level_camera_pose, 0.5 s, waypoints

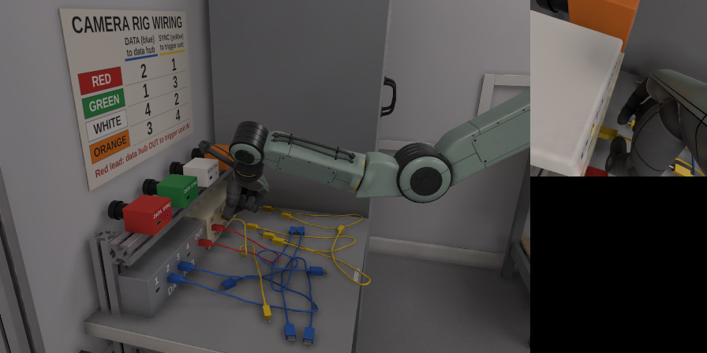R -84 463 928, -36 93 0, 38 14 91, 10, tips 19 35 129, 24 76 131, 8 53 81, -14 51 71. Camera 512, 0 36 93, 100 0 0
R479616482464593500538514591010t500500500i500500500m500500500r500500500

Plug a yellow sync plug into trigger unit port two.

R490610486471595514545500590007t503502500i500499500m500500508r501498508
